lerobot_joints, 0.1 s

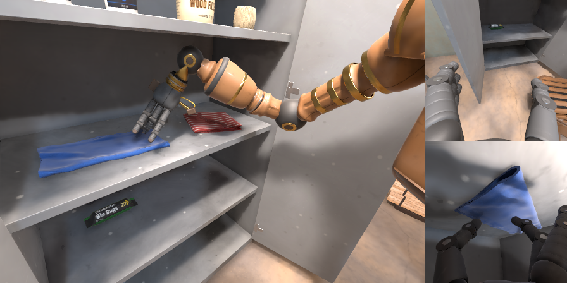R joints 23 39 95 45 -85 -93, 649 -439 819, 53 11 -84, -14 99 4, 55, tips 0 -37 145, 23 103 129, 0 36 147, -23 103 129. L joints -25 49 91 125 -56 -14, 403 341 642, 43 -80 -42, -89 -46 -1, 126, tips 0 76 145, 23 -74 147, 0 -74 147, -23 -74 147. Torso joints 611. Camera 435 137 1074, 2 -89 -46, -100 -5 7
{"right_j1.pos": 23.4, "right_j2.pos": 39.0, "right_j3.pos": 94.9, "right_j4.pos": 44.9, "right_j5.pos": -84.5, "right_j6.pos": -92.9, "right_grip.pos": 43, "right_thumb_x.pos": 0.0, "right_thumb_y.pos": -36.9, "right_thumb_z.pos": 144.7, "right_index_x.pos": 23.0, "right_index_y.pos": 102.7, "right_index_z.pos": 128.9, "right_middle_x.pos": 0.0, "right_middle_y.pos": 35.6, "right_middle_z.pos": 146.5, "right_ring_x.pos": -23.0, "right_ring_y.pos": 102.8, "right_ring_z.pos": 128.9, "left_j1.pos": -24.6, "left_j2.pos": 49.2, "left_j3.pos": 90.6, "left_j4.pos": 124.9, "left_j5.pos": -55.6, "left_j6.pos": -14.3, "left_grip.pos": 100, "left_thumb_x.pos": 0.0, "left_thumb_y.pos": 75.8, "left_thumb_z.pos": 144.9, "left_index_x.pos": 23.0, "left_index_y.pos": -74.1, "left_index_z.pos": 146.5, "left_middle_x.pos": 0.0, "left_middle_y.pos": -74.1, "left_middle_z.pos": 146.5, "left_ring_x.pos": -23.0, "left_ring_y.pos": -74.1, "left_ring_z.pos": 146.5, "t1.pos": 611.3}

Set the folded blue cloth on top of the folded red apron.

{"right_j1.pos": 25.9, "right_j2.pos": 32.2, "right_j3.pos": 95.5, "right_j4.pos": 29.6, "right_j5.pos": -90.1, "right_j6.pos": -77.5, "right_grip.pos": 49, "right_thumb_x.pos": 0.0, "right_thumb_y.pos": -40.4, "right_thumb_z.pos": 144.7, "right_index_x.pos": 23.0, "right_index_y.pos": 103.4, "right_index_z.pos": 129.1, "right_middle_x.pos": 0.0, "right_middle_y.pos": 39.0, "right_middle_z.pos": 146.5, "right_ring_x.pos": -23.0, "right_ring_y.pos": 103.2, "right_ring_z.pos": 129.3, "left_j1.pos": -24.6, "left_j2.pos": 49.2, "left_j3.pos": 90.6, "left_j4.pos": 124.9, "left_j5.pos": -55.7, "left_j6.pos": -14.3, "left_grip.pos": 100, "left_thumb_x.pos": 0.0, "left_thumb_y.pos": 75.8, "left_thumb_z.pos": 144.9, "left_index_x.pos": 23.0, "left_index_y.pos": -74.1, "left_index_z.pos": 146.5, "left_middle_x.pos": 0.0, "left_middle_y.pos": -74.1, "left_middle_z.pos": 146.5, "left_ring_x.pos": -23.0, "left_ring_y.pos": -74.1, "left_ring_z.pos": 146.5, "t1.pos": 611.3}
